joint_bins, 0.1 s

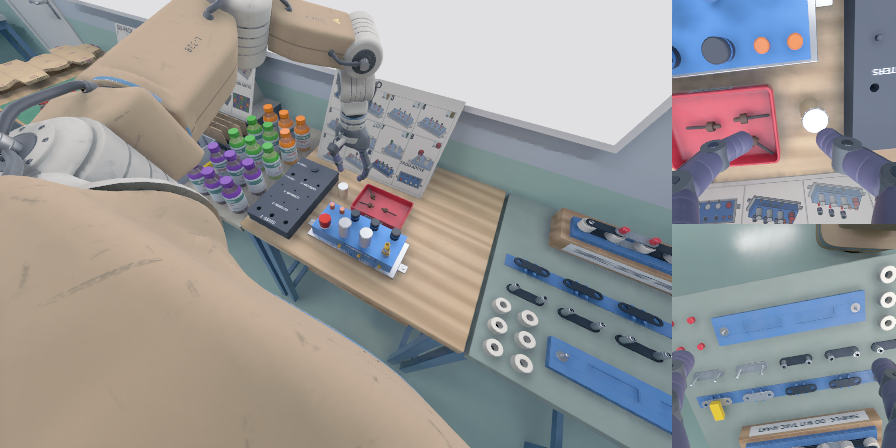R joints 132 2 136 76 53 51 102, 452 -432 275, 0 0 -100, 0 100 0, 126, tips 0 -74 146, 0 74 147. L joints 103 37 -120 75 -70 16 47, 456 371 111, 0 -1 -100, -15 99 -1, 46, tips 0 32 146, 0 -31 147. Torso joints 609. Base. Head 44 55. Camera 69 50 577, 41 40 -82, 70 -72 0

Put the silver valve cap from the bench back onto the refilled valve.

128 128 128 128 128 128 128 255 128 128 128 128 128 128 125 128 129 119 128 129 134 94 128 128 128 128 128 128 128 128 128 128 128 128
